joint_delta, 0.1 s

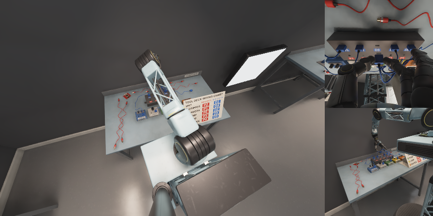R joints -7 75 -32 62 28 78 74, 782 -128 997, -45 1 -89, -13 -99 5, 20, tips 0 -22 176, 30 95 176, 0 21 177, -30 106 172. Torso joints 753. Camera 4 176 1889, 49 -21 -85, -40 -92 0

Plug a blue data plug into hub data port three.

R508537508456495537514485t500514495i500499500m500479491r500502499
